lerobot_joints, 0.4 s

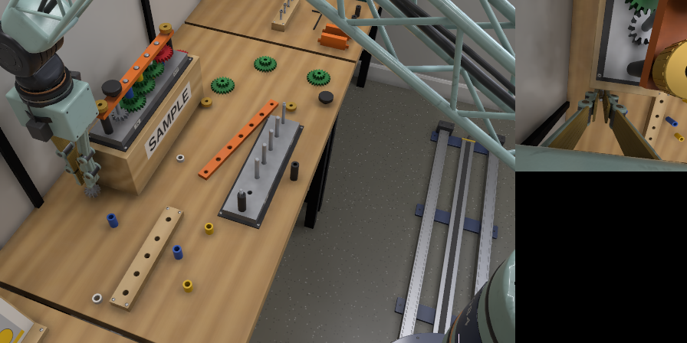R joints 1 54 82 0 44 89, 939 -16 77, 0 0 -100, -100 0 0, 11. Torso joints 155. Camera 379 448 878, 22 -58 -78, -94 -35 0
{"j1.pos": 0.9, "j2.pos": 53.7, "j3.pos": 82.3, "j4.pos": -0.2, "j5.pos": 44.2, "j6.pos": 89.0, "grip.pos": 6, "t1.pos": 155.0}

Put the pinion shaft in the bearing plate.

{"j1.pos": 0.9, "j2.pos": 53.1, "j3.pos": 82.4, "j4.pos": -0.2, "j5.pos": 44.5, "j6.pos": 89.1, "grip.pos": 0, "t1.pos": 155.0}
